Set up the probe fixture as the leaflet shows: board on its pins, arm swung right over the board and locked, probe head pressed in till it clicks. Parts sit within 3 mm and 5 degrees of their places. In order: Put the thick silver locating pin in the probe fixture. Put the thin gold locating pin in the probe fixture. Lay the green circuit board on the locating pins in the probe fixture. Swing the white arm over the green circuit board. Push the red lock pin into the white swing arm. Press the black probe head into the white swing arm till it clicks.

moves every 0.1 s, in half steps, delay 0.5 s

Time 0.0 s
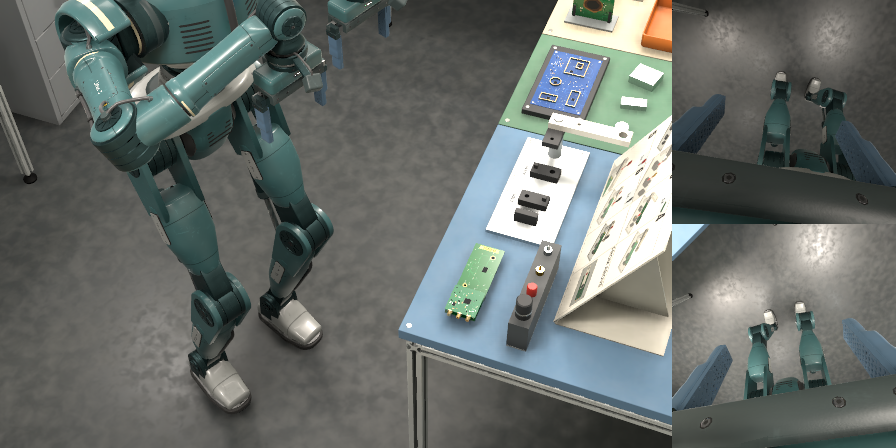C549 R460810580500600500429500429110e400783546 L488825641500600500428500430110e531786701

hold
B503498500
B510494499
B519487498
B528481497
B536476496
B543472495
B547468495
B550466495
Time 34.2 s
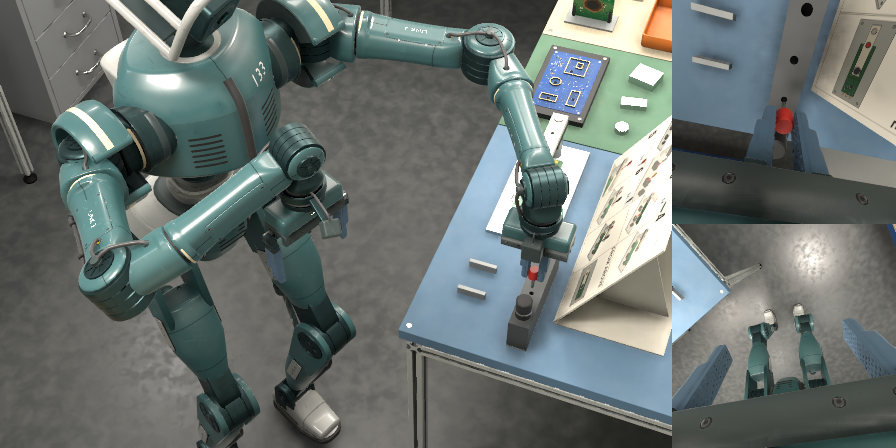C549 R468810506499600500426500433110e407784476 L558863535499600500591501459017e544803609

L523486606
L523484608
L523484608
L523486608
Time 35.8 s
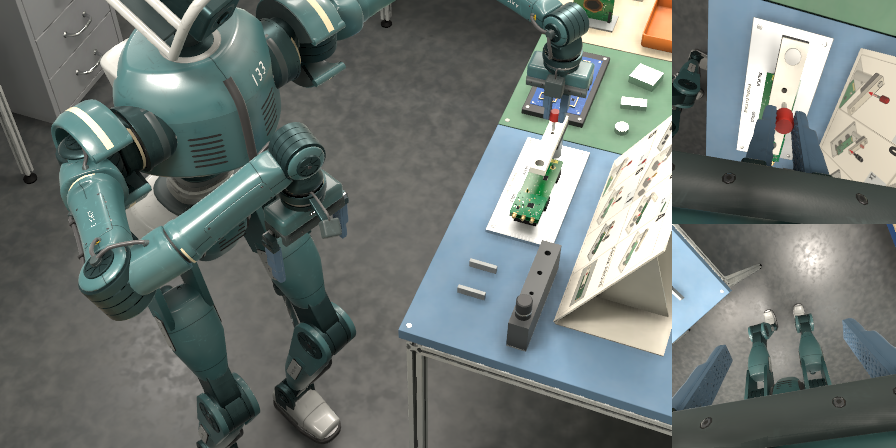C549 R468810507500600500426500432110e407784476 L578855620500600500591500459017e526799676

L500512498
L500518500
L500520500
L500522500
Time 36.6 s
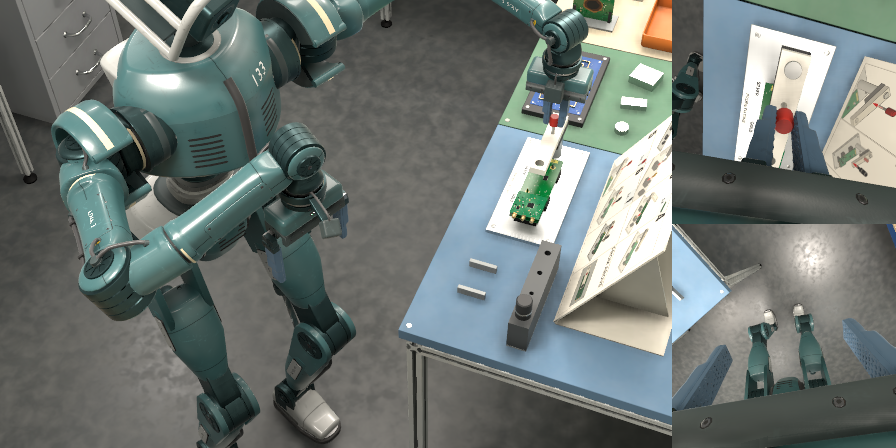C549 R468810507499600500426500432110e407784476 L578860622499600500591500459017e526799676

hold
hold
L500502500500500500514
L500502500500500500511
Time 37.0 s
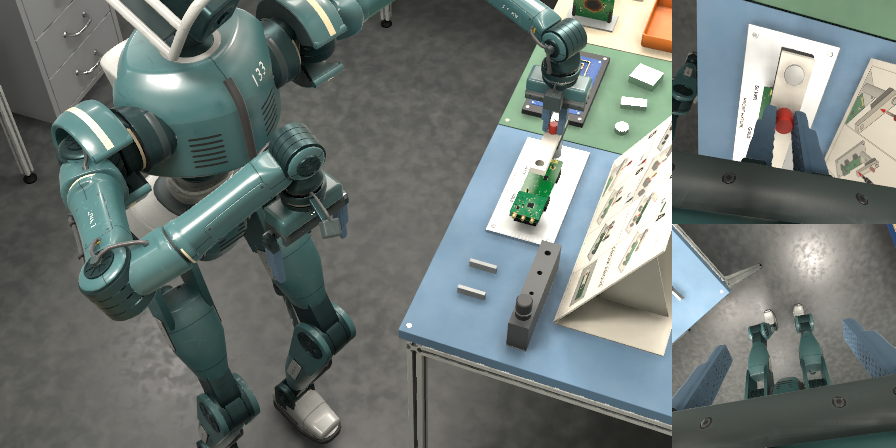C549 R468810507499600500426500432110e407784476 L578866622499600500591501460017e527799675

hold
L500500500
L500498498500500500520
L496492486
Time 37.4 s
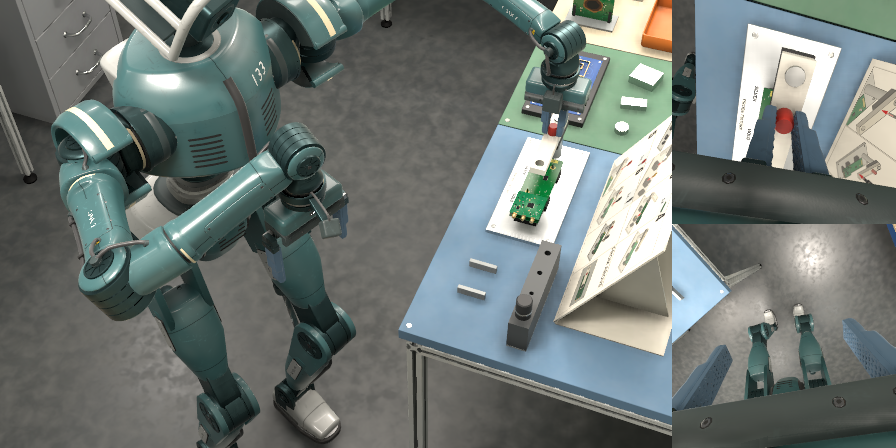C549 R468810507500600500426500432110e407784476 L578866621500600500591500460023e526799676

L492486466
L487488436
L481492412
L475496400e539504446
L475496396e539500440
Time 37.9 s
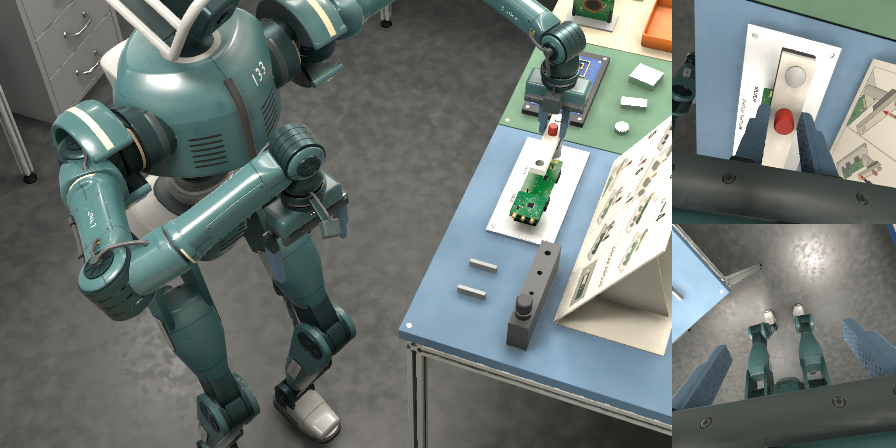C549 R468810507499600500426500433110e407784476 L578866621500600500591500460036e527799675

L475496392e541500430
L475496392
L475496394
L473496394
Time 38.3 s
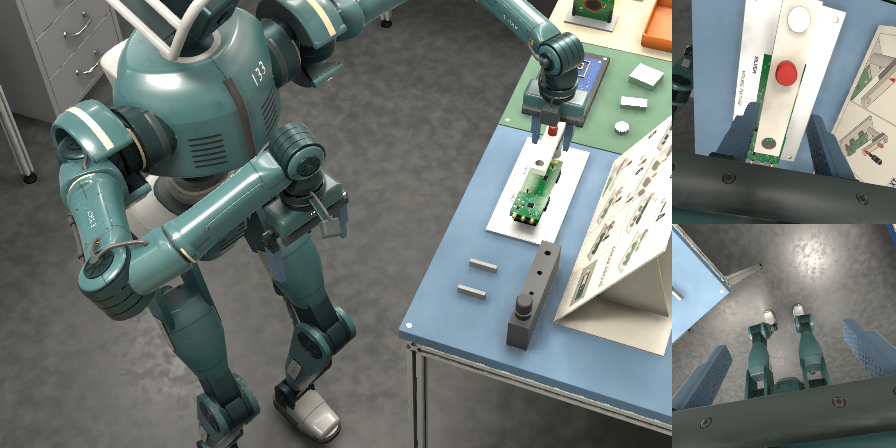C549 R468810507499600500426500433110e407784476 L575863608500600500591500459048e531800670

L475498394
L475496394
L475496394498500500500
L475496394e505498406
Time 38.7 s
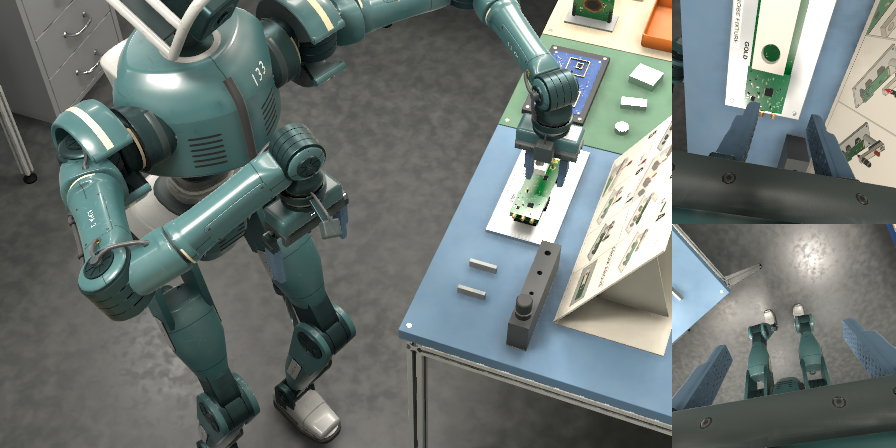C549 R468810507499600500426500433110e407784476 L568862582500600500591500460048e541801650

L475496394e499492402
L475496394
L477498398
L479500406
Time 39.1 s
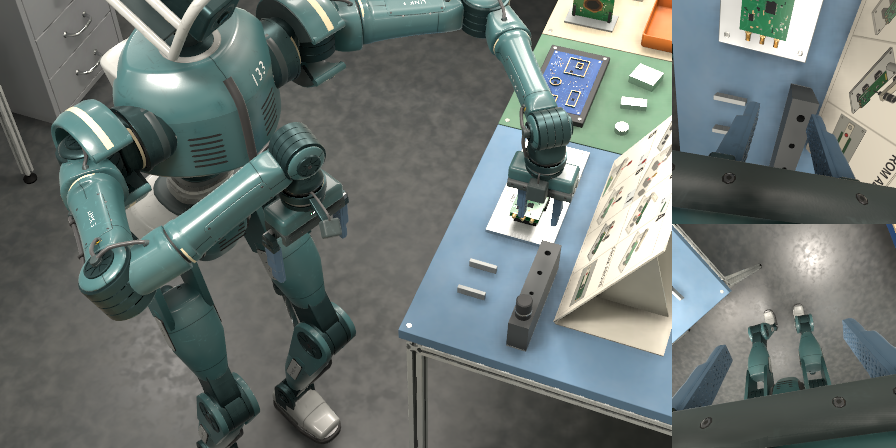C549 R468810507499600500426500433110e407784476 L563862562499600501591501460048e545802634

L483510434
L490516464
L498512486
hold
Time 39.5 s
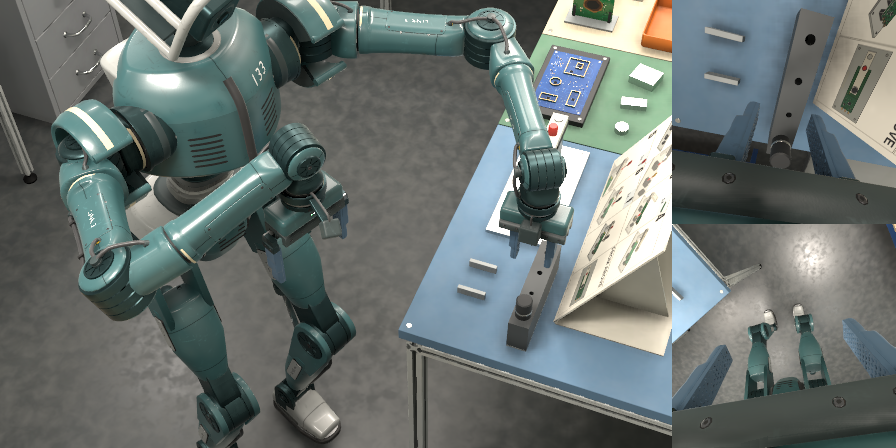C549 R468810507499600500426500433110e407784476 L556861535499600500591501460048e543801607

hold
hold
L500514502500500500492
L500528502
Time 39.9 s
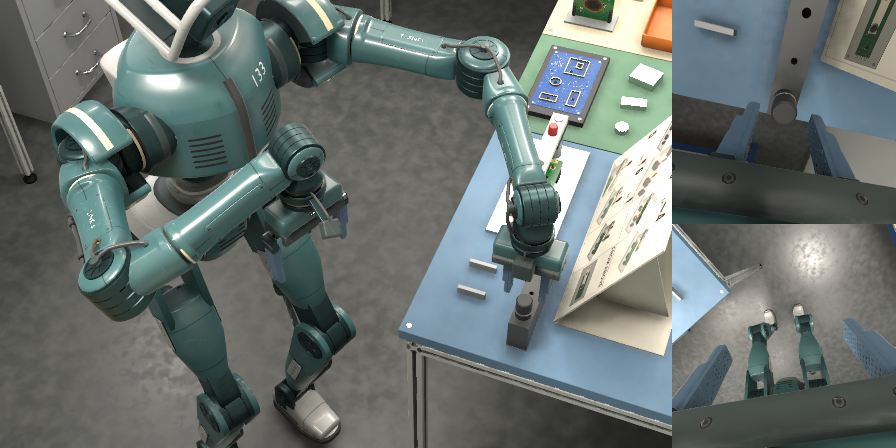C549 R468810507499600500426500432110e407784476 L553863523499600500591501460048e540803597

L500534502
L500530500
L500528500
L500524500
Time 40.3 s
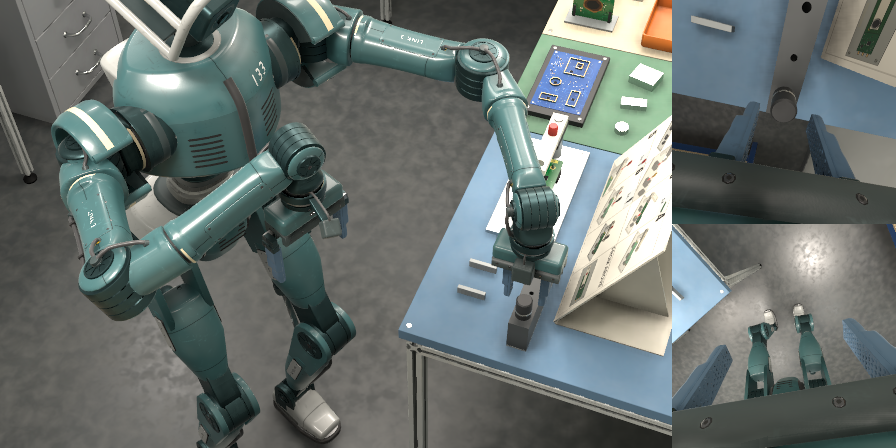C549 R468810507500600500426500432110e407784476 L553864523499600500591500460042e540803597

L500512500
hold
L500500500500500500479
hold
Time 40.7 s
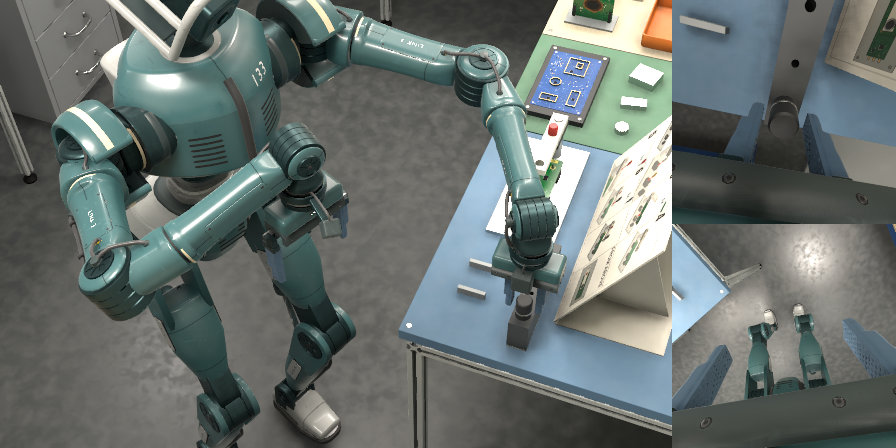C549 R468810507499600500426500433110e407784476 L553871523499600500591501460040e540806597

hold
hold
L500498500
L500488500
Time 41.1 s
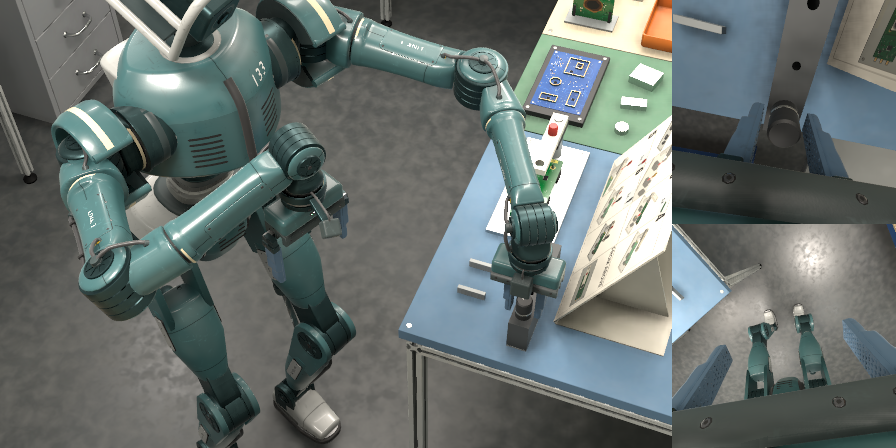C549 R468810507499600500426500433110e407784476 L553873523499600500591500460038e540807597

L500474500
L500460500
L500450500
L500446500
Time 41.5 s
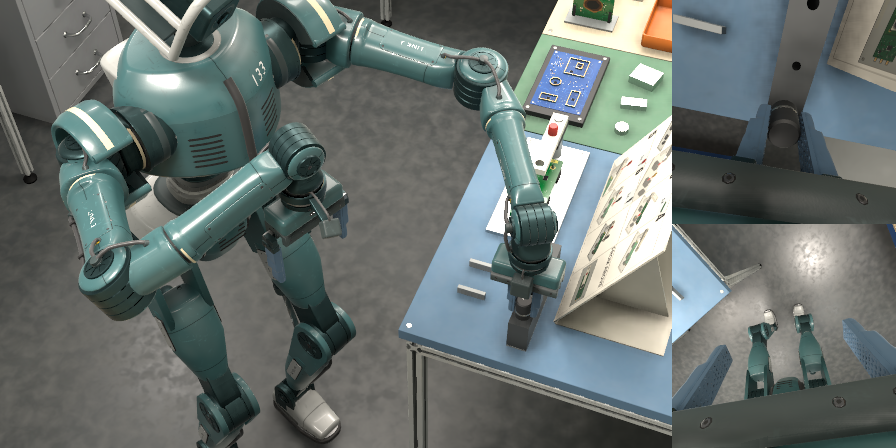C549 R468810507499600500426500433110e407784476 L553873523499600500591501459027e540807597

L500446500
L500456500
L500466500
L500480500
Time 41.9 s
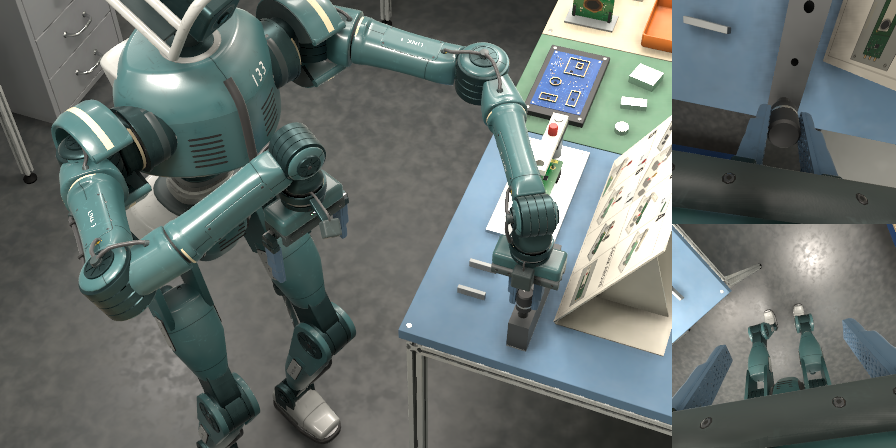C549 R468810507499600500426500433110e407784476 L553866523499600500591500460027e540805597

hold
hold
hold
hold
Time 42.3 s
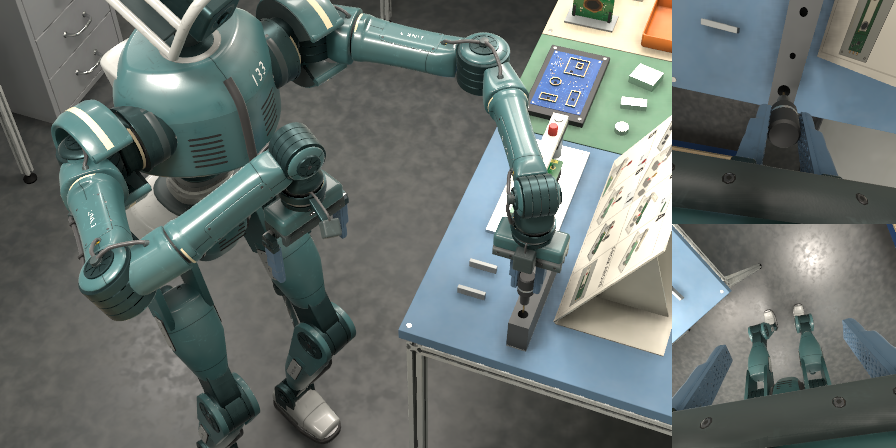C549 R468810507499600500426500432110e407784476 L553855523499600500591500459027e540799598

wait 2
L498502498
hold
L500500500
hold
L500498504
L504496518
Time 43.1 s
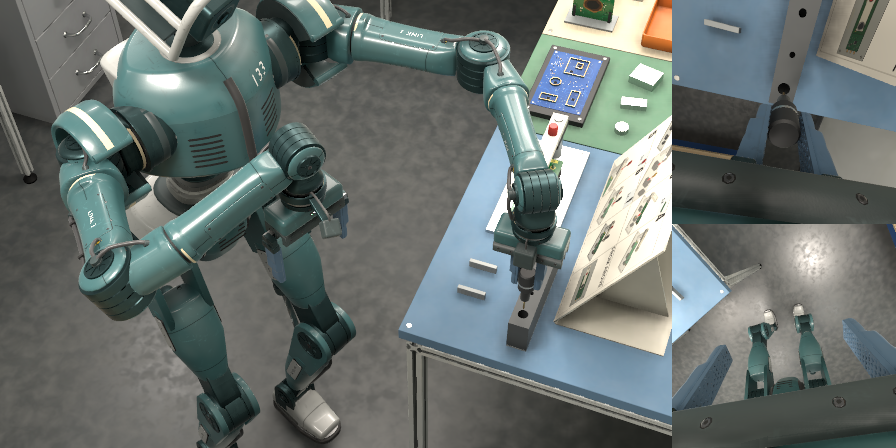C549 R468810507499600500426500432110e407784476 L553854523499600500591501459027e540799597

L508494538
L513490566
L517488590
L519486602
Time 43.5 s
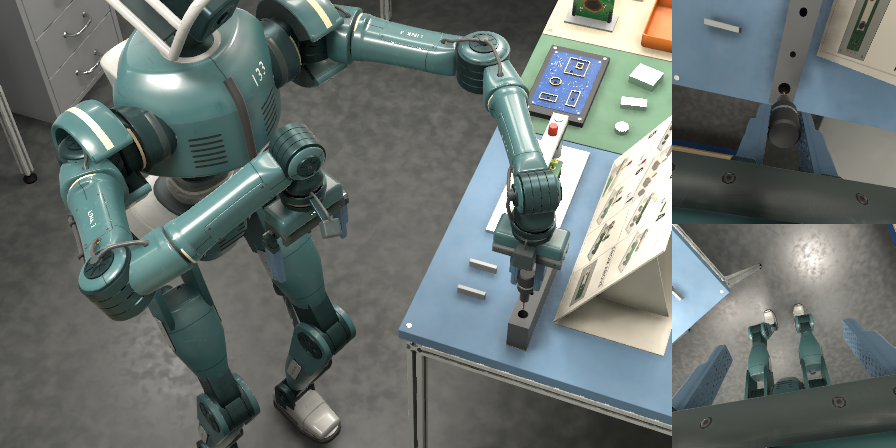C549 R468810507499600500426500432110e407784476 L553854523499600500591501459027e540799597

L521486604
L521484606
L521484606
L521484608
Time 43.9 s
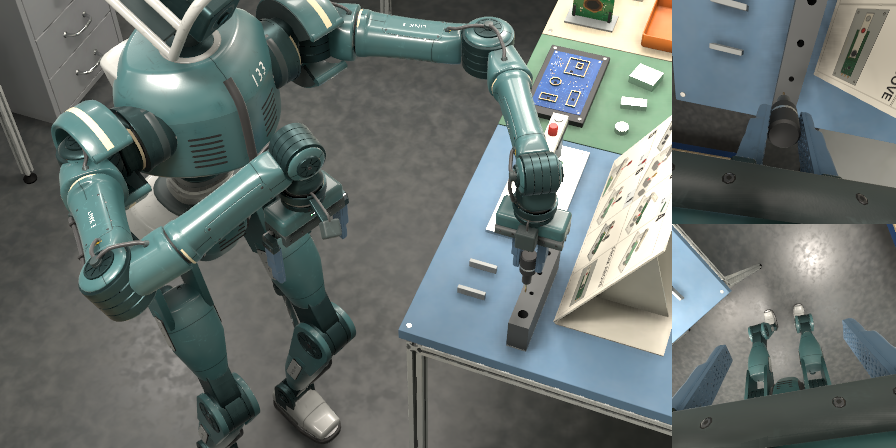C549 R468810507500600500426500432110e407784476 L556852537500600500591500459027e544798612

L521486606
L521486606
L519486606
L519486604
